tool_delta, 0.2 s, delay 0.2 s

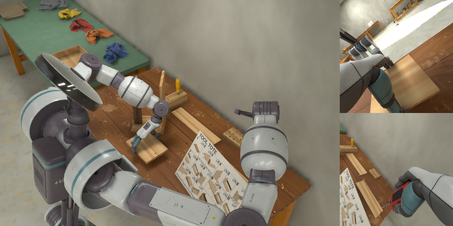R 357 997 991, 0 100 0, 50 1 87, 34, tips 8 29 151, 32 80 153, 7 88 154. L -155 1429 1355, 4 100 -4, 79 -1 62, 119, tips 22 23 145, 30 -143 144, 6 -142 147. Base. Camera 1500, -1 66 75, 100 1 0

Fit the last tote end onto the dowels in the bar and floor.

R500500499500500500485t513547483i498475489m500479492 L473507447499500471500t499486504i499505502m500509502 B500500500
